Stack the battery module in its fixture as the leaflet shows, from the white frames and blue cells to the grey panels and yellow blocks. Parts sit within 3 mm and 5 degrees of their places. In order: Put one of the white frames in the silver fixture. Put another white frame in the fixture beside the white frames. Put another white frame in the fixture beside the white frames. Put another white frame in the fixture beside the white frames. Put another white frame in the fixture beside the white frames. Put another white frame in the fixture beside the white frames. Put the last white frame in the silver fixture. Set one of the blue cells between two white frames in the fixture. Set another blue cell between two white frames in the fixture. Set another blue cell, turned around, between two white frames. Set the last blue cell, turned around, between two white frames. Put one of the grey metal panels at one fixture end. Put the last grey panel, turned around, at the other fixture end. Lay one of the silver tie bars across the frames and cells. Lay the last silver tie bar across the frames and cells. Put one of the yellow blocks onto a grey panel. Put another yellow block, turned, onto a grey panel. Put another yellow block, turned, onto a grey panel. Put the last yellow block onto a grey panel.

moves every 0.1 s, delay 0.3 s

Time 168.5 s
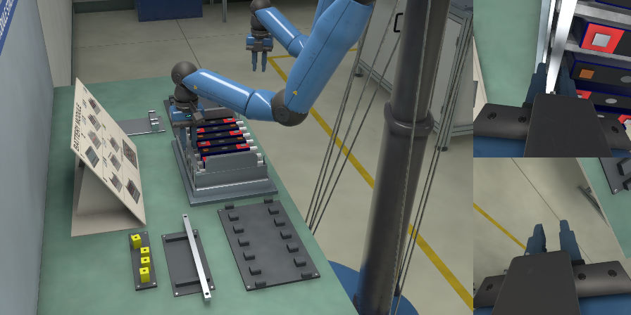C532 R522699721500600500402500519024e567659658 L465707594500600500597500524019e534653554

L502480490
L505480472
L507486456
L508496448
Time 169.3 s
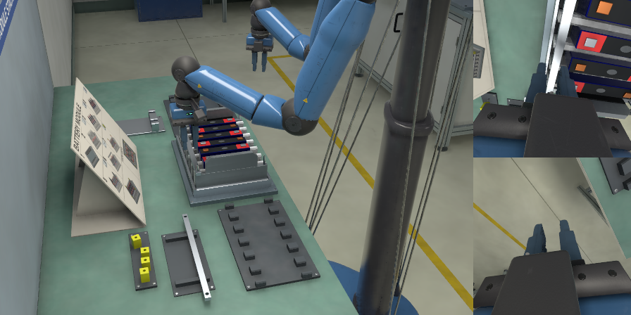C532 R522699721500600500402500519024e567659658 L468697571500600501597500524019e541657545

L509503446
L508503446
L508503445
L509503445
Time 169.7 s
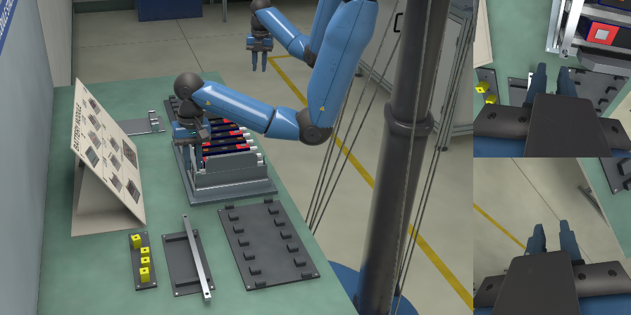C532 R522699721500600500402500519024e567659658 L471698550500600501597500524019e547659539

L508502445
L508502445
L508503447
L508502449
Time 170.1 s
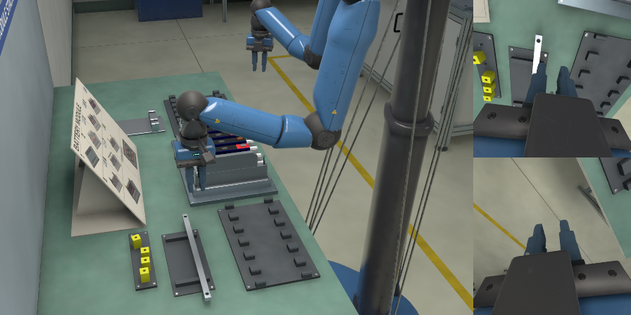C532 R522699721500600500402500519024e567659658 L475699522500600501597500524019e552660534

L506502458
L504501472
L502501484
L500500492
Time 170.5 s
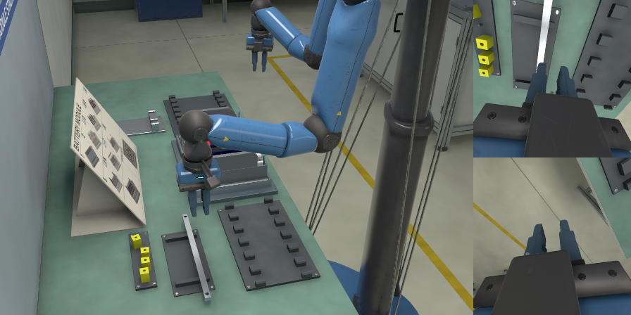C532 R522699721500600500402500519024e567659658 L478700503500600501597500524019e551660531

hold
hold
hold
hold
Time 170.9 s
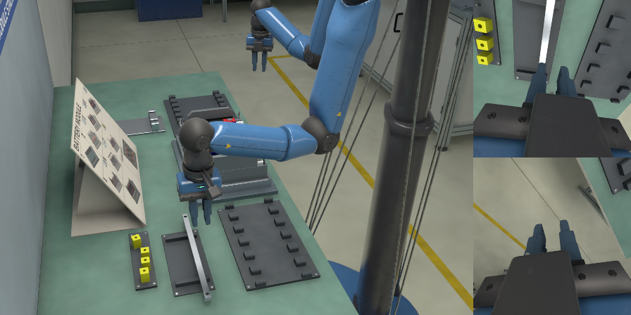C532 R522699721500600500402500519024e567659658 L479700497500600500597500524019e550659529

L499506499500500500513
L498514499
L495525499
L493534498
L493537498
